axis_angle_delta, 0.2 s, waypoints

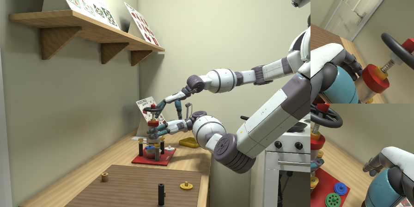R 756 -314 195, 17 4 -98, 96 22 17, 119, tips 21 -14 152, 30 130 154, 6 130 154. L 775 -132 152, 94 -4 -34, -4 -100 0, 67, tips 21 -14 153, 30 -101 155, 6 -102 155. Base. Camera 281 1089 457, 37 -92 -12, -93 -37 -1

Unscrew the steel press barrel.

right position: 0.0 0.0 0.0; thumb: 0.0 0.0 0.0; index: 0.0 0.0 0.0; middle: 0.0 0.0 0.0
left position: 0.0 0.0 0.0; rotation: 0.00 0.00 -1.00 4.5; gripper: 6.8; thumb: 0.0 0.0 0.0; index: 0.0 -0.1 0.0; middle: 0.0 -0.1 0.0
base: 0.0 0.0 0.0
